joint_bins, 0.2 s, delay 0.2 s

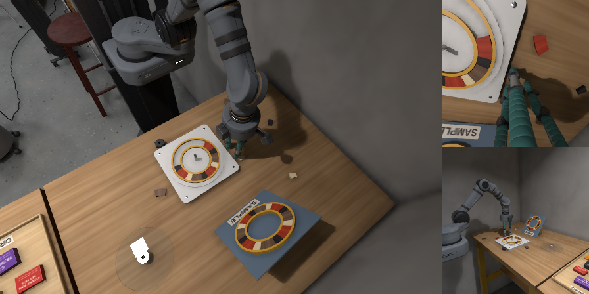R joints -44 48 33 104 -13 51 103, 543 88 18, 0 0 -100, -87 50 0, 36. Torso joints 719. Base. Camera 785 -159 681, -37 28 -89, 57 82 2

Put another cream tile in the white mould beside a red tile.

130 125 130 123 127 131 128 73 128 128 128 128
